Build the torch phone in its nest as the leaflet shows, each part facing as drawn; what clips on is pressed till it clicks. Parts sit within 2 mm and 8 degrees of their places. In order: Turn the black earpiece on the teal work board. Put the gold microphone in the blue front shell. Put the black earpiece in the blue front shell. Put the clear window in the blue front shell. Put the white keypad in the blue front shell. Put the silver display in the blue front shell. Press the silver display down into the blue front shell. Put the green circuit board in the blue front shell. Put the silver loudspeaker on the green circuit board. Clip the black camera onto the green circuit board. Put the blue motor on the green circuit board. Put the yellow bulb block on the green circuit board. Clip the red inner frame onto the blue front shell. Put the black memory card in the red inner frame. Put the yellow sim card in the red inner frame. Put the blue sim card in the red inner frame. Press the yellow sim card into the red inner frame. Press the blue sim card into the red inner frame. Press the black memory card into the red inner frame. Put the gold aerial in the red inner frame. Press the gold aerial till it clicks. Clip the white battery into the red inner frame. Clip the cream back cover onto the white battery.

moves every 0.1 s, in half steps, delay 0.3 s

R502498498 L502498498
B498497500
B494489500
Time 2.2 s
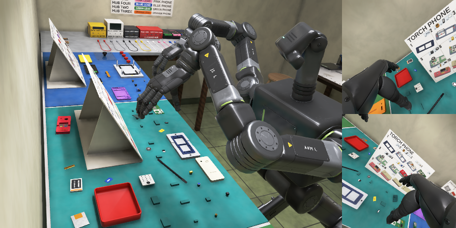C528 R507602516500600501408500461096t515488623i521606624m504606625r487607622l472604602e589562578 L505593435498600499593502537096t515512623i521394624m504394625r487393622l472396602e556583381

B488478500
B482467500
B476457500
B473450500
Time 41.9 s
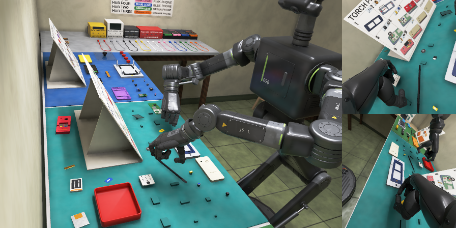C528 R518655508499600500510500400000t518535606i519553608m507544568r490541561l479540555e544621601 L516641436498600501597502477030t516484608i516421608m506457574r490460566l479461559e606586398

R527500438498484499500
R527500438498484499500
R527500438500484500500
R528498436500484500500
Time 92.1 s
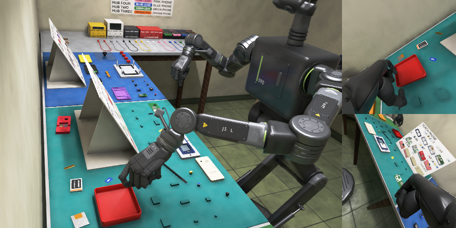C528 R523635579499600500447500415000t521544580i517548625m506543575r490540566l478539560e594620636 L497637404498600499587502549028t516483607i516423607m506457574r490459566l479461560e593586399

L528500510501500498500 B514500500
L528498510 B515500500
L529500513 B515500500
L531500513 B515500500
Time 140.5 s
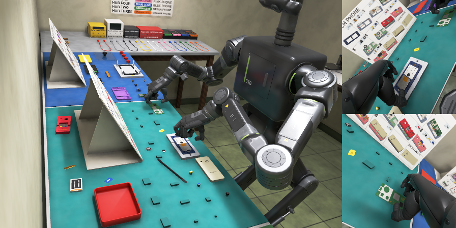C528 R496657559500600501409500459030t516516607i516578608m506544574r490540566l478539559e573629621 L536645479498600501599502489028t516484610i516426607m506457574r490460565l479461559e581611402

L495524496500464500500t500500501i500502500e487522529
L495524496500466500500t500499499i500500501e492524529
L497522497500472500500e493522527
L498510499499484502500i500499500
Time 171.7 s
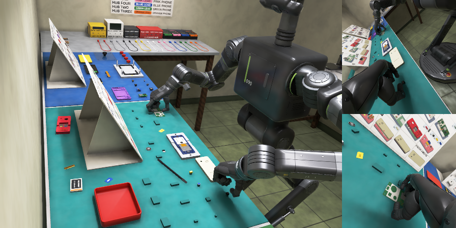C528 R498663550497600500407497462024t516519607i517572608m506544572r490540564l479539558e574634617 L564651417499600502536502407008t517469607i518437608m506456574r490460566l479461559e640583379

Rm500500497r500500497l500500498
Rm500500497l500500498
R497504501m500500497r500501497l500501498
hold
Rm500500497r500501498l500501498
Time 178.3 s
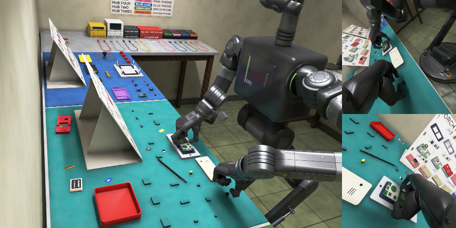C528 R527658481497600501407498463024t516520607i517572607m506545563r490543556l478542551e561652553 L563651417499600502536502407008t517469607i518437608m506456574r490460566l479461559e640583379

hold
hold
hold
hold
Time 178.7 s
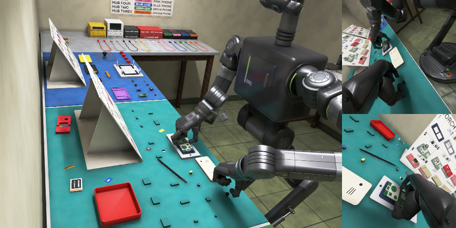C528 R527659481496600502407498463023t515521606i516573609m506545563r490543556l478542551e561652553 L563651417499600502536502407008t517469607i518437608m506456574r490460566l479461559e640583379

R501498503
hold
hold
Rt501503498i501494497
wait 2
R499500502499500502500
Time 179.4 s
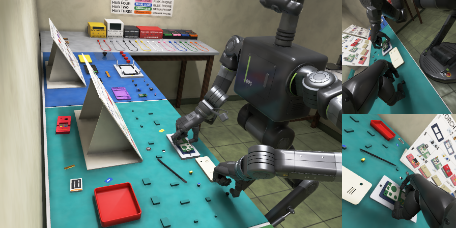C528 R527658481496600502407498463023t515521606i516573609m506545563r490543556l478542551e561652553 L563651417499600502536502407008t517469607i518437608m506456574r490460566l479461559e640583379

R499500502498502504500
R501500503498502506500
R502500501497502507500
hold
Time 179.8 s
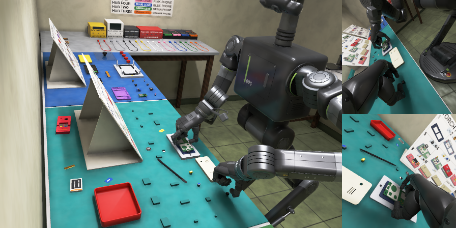C528 R527658481496600502407497463023t516521606i516573608m506545563r490543556l478542551e561652553 L563651417499600502536502407008t517469607i518437608m506456574r490460566l479461559e640583379

hold
hold
hold
R499498502500498500500
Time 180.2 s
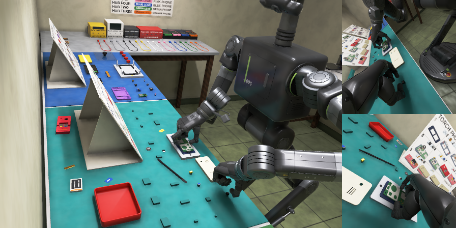C528 R527658481492600501407493465023t516521606i516573608m506545563r490543556l478542551e562652555 L563651417499600502536502407008t517469607i518437608m506456574r490460566l479461559e640583379

hold
R497498501500498500500
hold
R499500502
R500502500
hold
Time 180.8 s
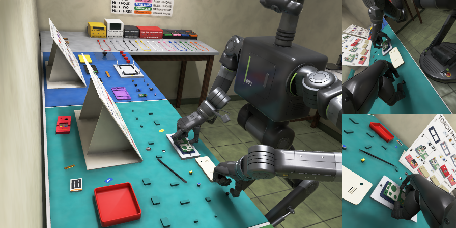C528 R527658481492600501407493464023t516521606i516573608m506545563r490543556l478542551e562652555 L563651417499600502536502407008t517469607i518437608m506456574r490460566l479461559e640583379

R499502502
R499500502
hold
hold
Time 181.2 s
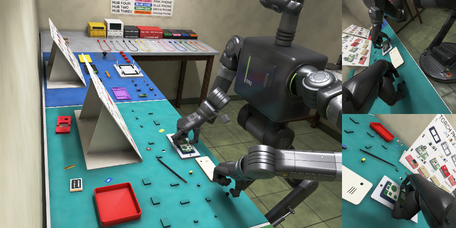C528 R527659481492600501407493463023t516521606i516573608m506545563r490543556l478542551e562652555 L563651417499600502536502407008t517469607i518437608m506456574r490460566l479461559e640583379

hold
R499500502
R499502502
hold
Rt499503499
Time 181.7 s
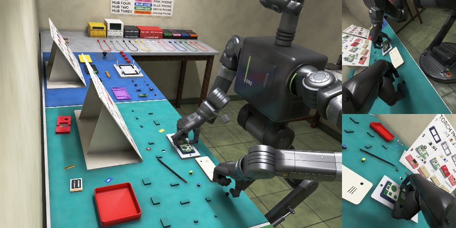C528 R527659481492600501407493463023t516521606i516573608m506545563r490543556l478542551e562652555 L563651417499600502536502407008t517469607i518437608m506456574r490460566l479461559e640583379

R499500502
hold
R499502502
hold
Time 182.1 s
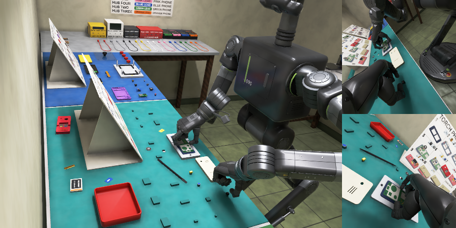C528 R527659481492600501407493463023t516521606i516573608m506545563r490543556l478542551e562652555 L563651417499600502536502407008t517469607i518437608m506456574r490460566l479461559e640583379

hold
hold
hold
hold
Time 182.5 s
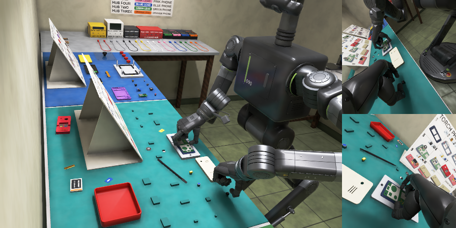C528 R527660481492600501407493463023t515521606i516573608m506545563r490543556l478542551e562652556 L563651417499600502536502407008t517469607i518437608m506456574r490460566l479461559e640583379

hold
Rt500502500i500497499
Rt499500500i500499500
Rt500499500i500501500
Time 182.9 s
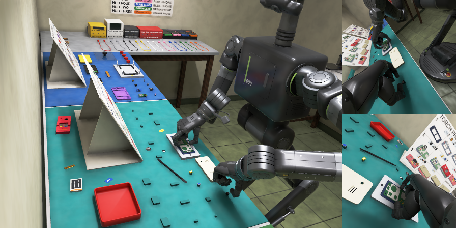C528 R527660481492600501407493463023t515521606i516573608m506545563r490543555l478542551e562652555 L563651417499600502536502407008t517469607i518437608m506456574r490460566l479461559e640583379

Rt500498500i500502500
Rt500497500i500503500
Rt499497500i499504500
R497498501t500497501i499504500m500499503r500499502l500499502
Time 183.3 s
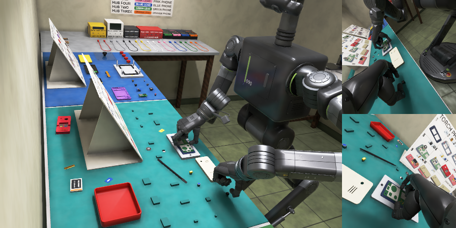C528 R527660481492600501407493463023t515520606i516573608m506545563r489544555l478542551e562652555 L563651417499600502536502407008t517469607i518437608m506456574r490460566l479461559e640583379

Rm500499507r501497506l500498505
Rt501499500m500498508r501497506l500498506
Rm500499507r500498507l500498505
Rm500500504l500499503
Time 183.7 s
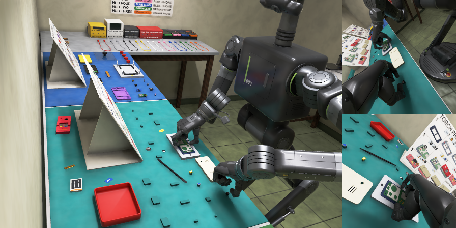C528 R527660481492600501407493463029t515517607i516577608m506545563r489543556l478542551e562652556 L563651417499600502536502407008t517469607i518437608m506456574r490460566l479461559e640583379

Ri500500499m500501503r500500503l500500502
Rr500500502l500500502
hold
R499498502m500500501
